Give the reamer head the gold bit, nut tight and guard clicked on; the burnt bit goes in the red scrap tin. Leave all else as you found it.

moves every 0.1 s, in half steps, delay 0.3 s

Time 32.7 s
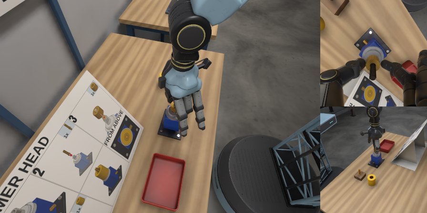C555 R515621337500600499539499408033t500470675i530605672m500527678r470598674e591464338

R501498503500604500500i500505496r500509493
R500500500500602500500i500507494r500505495
R501500498501602498500i500507494e493504448
R500500500501604498500
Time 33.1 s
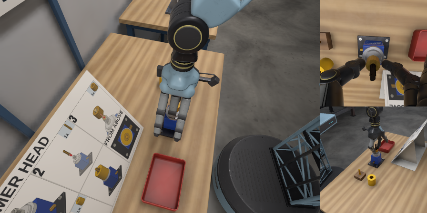C555 R515621337500600499464500407035t500470675i530616664m500528678r470619662e590464328

R500500500500604500500r500505496
R500500500502602501500r500505496
R502500501502602501500
R500500500500604500500
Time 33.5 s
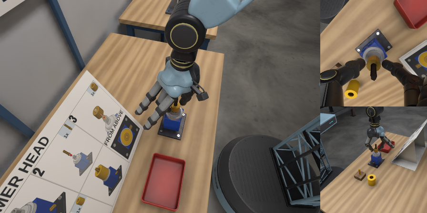C555 R515620337500600499410500457036t500470675i530624658m500529678r470620661e589465318

R500500500500604500500
R500500500500602500500e492514445
R501500498501602498500
R500500500501604498500
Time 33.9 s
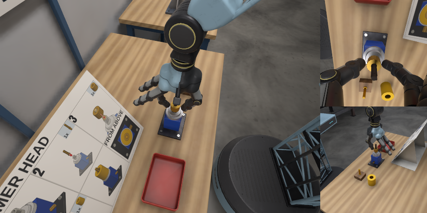C555 R515621337500600500405500531036t500470675i530624657m500529678r470624657e588466309

R499500502500604500500
R500500500502602501500
R501500498502600501500
R500502500502598501500
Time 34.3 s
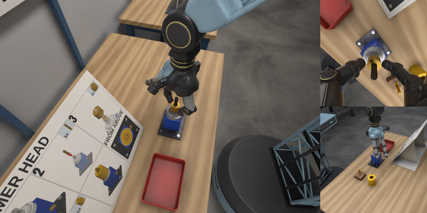C555 R515621337501600499453501588036t500470675i530624657m500529678r470625657e586469298

R499500502500598500500e491530447
R500500500500598500500
R500500500500598500500
R502500501500598500500
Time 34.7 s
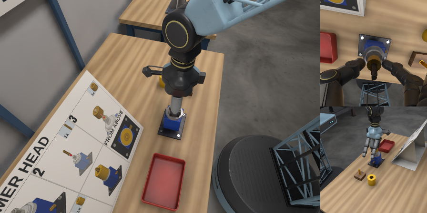C555 R515621337500600500525500597036t500470675i530624657m500529678r470625657e585474288

R501500503500598500500
R500500500500596500500e490540446
R498500499501594498500
R500502500501594498500
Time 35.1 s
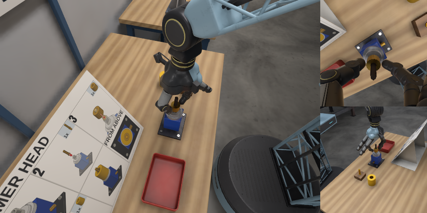C555 R515621337500600499583500556036t500470675i530624657m500529678r470625657e583480278

R499502502502586501500
R500500500500552500500
R500500500500518500500
hold
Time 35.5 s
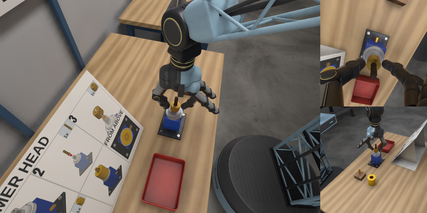C555 R515621337501600500599499489036t500470675i530624657m500529678r470625657e581488267

R502500501
hold
Rt500499500
R500500500500500500500t500502500m500497500
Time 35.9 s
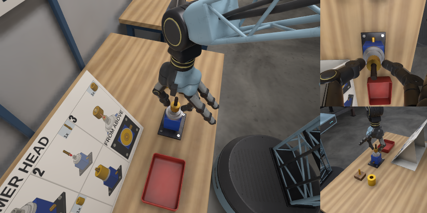C555 R515621337500600500594500466036t500470675i530624657m500529678r470625657e581491264

Rt500504500m500496500
Rm500496500
Rt500503500m500496500
Rt500499500m500499500
Rt500505499i500499501m500491497r500498501
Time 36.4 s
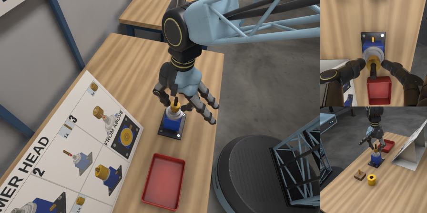C555 R515621337500600500594500466033t500471675i530624657m500527678r470625657e581491264

R500500500500476500500t500512496i500495504m500481493r500495505
R500500500500438500500t500516494i500491508m500475490r500493506
R499498502500412500500m500477491r500492506e506466537
R499498502500404500500t500516495i500492506m500476491r500492506
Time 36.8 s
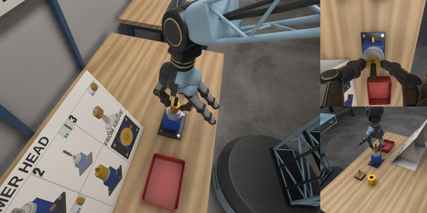C555 R515621337500600500595500468027t500473675i530624658m500523677r470623658e581491264

R500498500500404500500i500492506r500492506
R500498500500406500500i500492505r500492505
R500498500498406499500i500493505r500492505e507468546
R500498500498404499500i500495503r500492505
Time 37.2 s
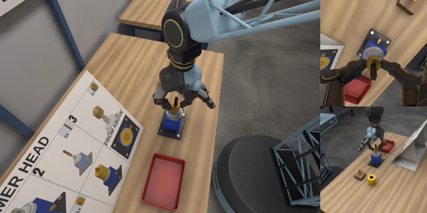C555 R515621337500600500596500529025t500474675i530614666m500523677r470614665e582485271

R500500500500402500500i500495503r500492505
R500498500499402502500i500499501r500492504
R500498500500400500500i500498501
R500500500498400499500e506478548
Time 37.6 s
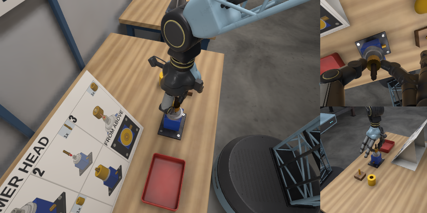C555 R515621337501600500554500584025t500475675i530606672m500523677r470605672e583478281

R500500500498400499500i500500499r500496502
R500500500500398500500i500499500
R500500500500396500500i500497501r500497501
R500500500498396499500i500494503
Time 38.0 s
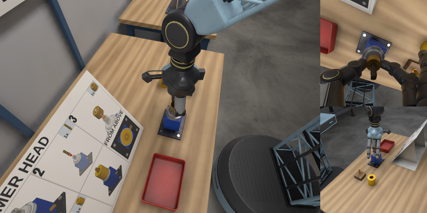C555 R515621337501600500484500599025t500475675i530603673m500523677r470598675e585472292

R500500500498396499500
R500500500498396499500i500495502e507488546
R501500498498396499500
R501500498498398499500
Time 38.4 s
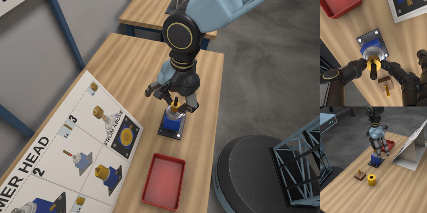C555 R515620337500600500421500561025t500475675i530599674m500523677r470594676e587468303

R500500500500398500500
R501500498500396500500
R501500498498396499500
R500500500498396499500
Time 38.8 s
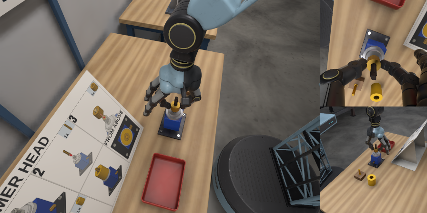C555 R515620337500600500401500490025t500475675i530595676m500523677r470594676e588465313

R500500500500396500500e503496540
R501500498500396500500
R501500498500396500500
R500500500498396499500
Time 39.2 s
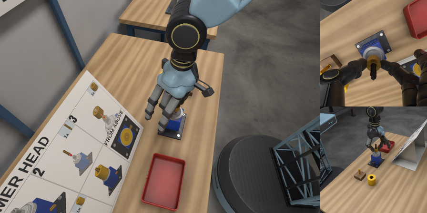C555 R515620337500600500436500424025t500475675i530595676m500523677r470594676e589464323

R501500498498398499500
R501500498500398500500e504502538
R502500501500396500500
R500500500500396500500
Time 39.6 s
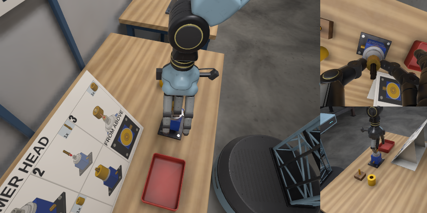C555 R515620337500600500506500400025t500474675i530595676m500522677r470594676e590464332

R500500500498396499500
R500500500500396500500
R500500500499396502500e504508543
R501500498499398502500
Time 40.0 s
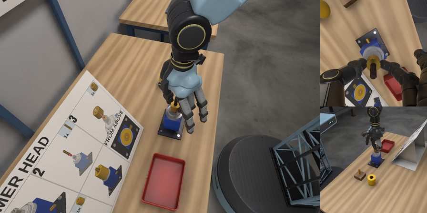C555 R515620337500600500573500432025t500474675i530595676m500522677r470594676e591464341

R500500500500424500500
R500500500500464500500
hold
R498500499498500499500
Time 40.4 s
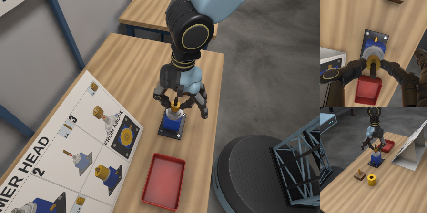C555 R515620337500600500600500499025t500474675i530595676m500522677r470594676e592466350

hold
hold
R501500498i500499501m500477491
Rt500507498i500499500m500489497
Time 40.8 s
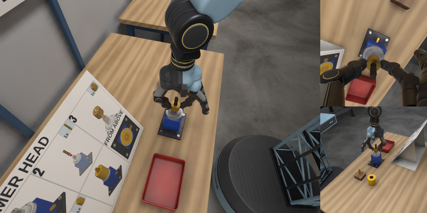C555 R515620337501600500600499508025t500474675i530595676m500523677r470594676e592466353

Rt500500499i500500499m500500501e501502507
Rt500499500i500501500m500501500e501504513
R500502500500508500500i500501500
R500502500500542500500t500499500m500500499
R500500500500580500500m500501500
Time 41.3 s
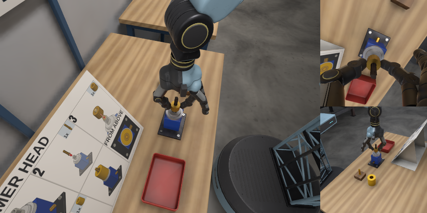C555 R515620337501600500600499508027t500473675i530594676m500524678r470594676e592467354

R500500500502600501500t500497500m500503500
R500500500502604501500t500497500
R500498500500604500500t500498500
R499498502500604500500i500510495r500510495
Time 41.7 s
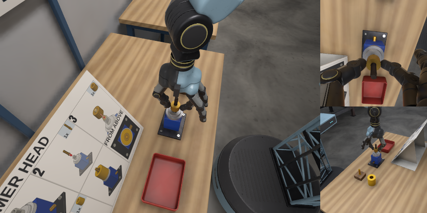C555 R515620337500600499598499479029t500472675i530596676m500525678r470594676e592466351

R501500503501604498500i500517491m500501500r500517491
R501500498501604498500t500499500i500517490m500501500r500517491
R500500500500604500500i500516489m500501500r500516489
R500498500502604501500i500513490m500501500r500514490
